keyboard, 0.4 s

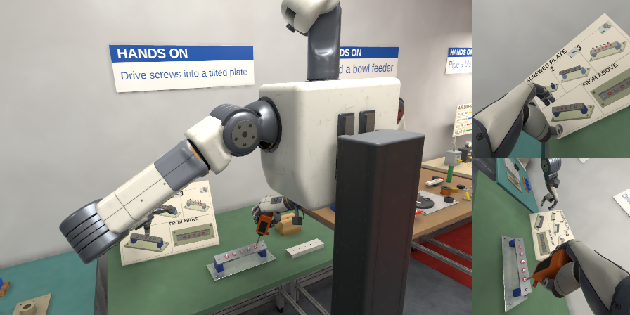R 78 493 905, -20 88 43, -93 -31 21, 35, tips 15 23 124, 22 73 126, 4 74 126, -13 66 122, -28 68 109. L -375 507 945, -16 91 39, 32 42 -85, 50, tips 15 -14 124, 23 -79 126, 6 -79 125, -10 -40 66, -21 -39 59. Base. Camera 701, -1 26 97, 100 5 0

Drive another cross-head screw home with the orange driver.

R> a10 r3 s7 k2 e11 j5 x15 middle 1 -1 -1
